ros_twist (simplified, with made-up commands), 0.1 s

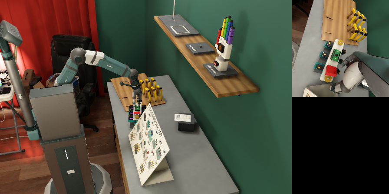R -17 -514 182, -50 19 -85, 62 -60 -50, 38, tips 15 10 124, 15 83 125, 6 44 74. Base. Camera -1399 -199 1258, 79 -22 -58, -26 -96 0

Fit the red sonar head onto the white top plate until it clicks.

twist: {linear: {x: -0.006, y: 0.002, z: 0.007}, angular: {x: -0.30, y: -0.13, z: -0.64}}
gripper: {position: 0.039}
thumb: {thumb_x: 0.000, thumb_y: 0.000, thumb_z: 0.000}
index: {index_x: 0.000, index_y: 0.000, index_z: 0.000}
middle: {middle_x: 0.000, middle_y: 0.000, middle_z: 0.000}
cmd_vel: {linear: {x: 0.000, y: 0.000}, angular: {z: 0.00}}
